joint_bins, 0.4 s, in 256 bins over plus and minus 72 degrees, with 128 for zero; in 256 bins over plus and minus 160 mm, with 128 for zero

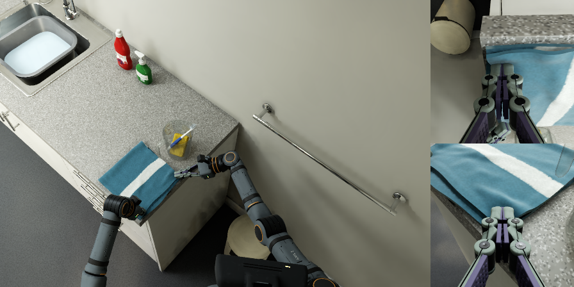R joints 58 -17 26 59 -74 90, 630 174 22, -2 93 -38, 100 2 0, 0. L joints 9 56 113 70 -90 -23, 484 323 25, 27 -26 -93, 70 71 0, 0. Torso joints 685. Camera -105 162 1505, 50 -8 -86, -9 -100 5

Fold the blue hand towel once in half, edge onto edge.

127 128 130 128 127 129 0 132 130 128 131 125 129 1 128
